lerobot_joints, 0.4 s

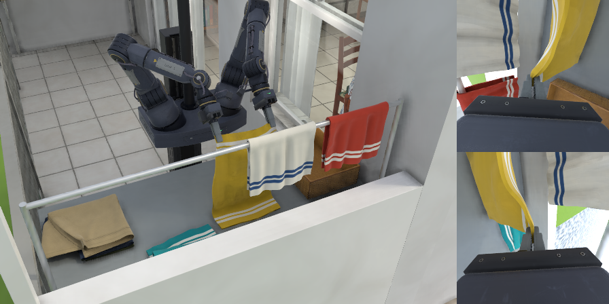R joints 7 24 41 101 -73 50 155, 560 -106 1166, 69 0 -73, 73 1 69, 4. L joints -35 19 -13 102 -52 34 -36, 558 111 1166, 69 -1 -72, -72 -1 -69, 4. Torso joints 569. Base. Camera 1813 -652 2143, -72 34 -60, 42 91 0
{"right_j1.pos": 6.6, "right_j2.pos": 23.5, "right_j3.pos": 40.8, "right_j4.pos": 100.9, "right_j5.pos": -73.2, "right_j6.pos": 49.9, "right_j7.pos": 154.9, "right_grip.pos": 3, "left_j1.pos": -34.7, "left_j2.pos": 18.5, "left_j3.pos": -12.8, "left_j4.pos": 101.8, "left_j5.pos": -51.7, "left_j6.pos": 34.1, "left_j7.pos": -36.5, "left_grip.pos": 4, "t1.pos": 568.7, "forward.pos": 0.0, "left.pos": 0.0, "turn_left.pos": 0.0}

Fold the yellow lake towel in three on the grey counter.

{"right_j1.pos": 8.4, "right_j2.pos": 22.0, "right_j3.pos": 42.3, "right_j4.pos": 106.9, "right_j5.pos": -71.7, "right_j6.pos": 49.9, "right_j7.pos": 157.3, "right_grip.pos": 5, "left_j1.pos": -35.7, "left_j2.pos": 16.8, "left_j3.pos": -12.9, "left_j4.pos": 107.8, "left_j5.pos": -52.0, "left_j6.pos": 34.5, "left_j7.pos": -33.8, "left_grip.pos": 0, "t1.pos": 567.4, "forward.pos": 0.2, "left.pos": 0.0, "turn_left.pos": 0.0}
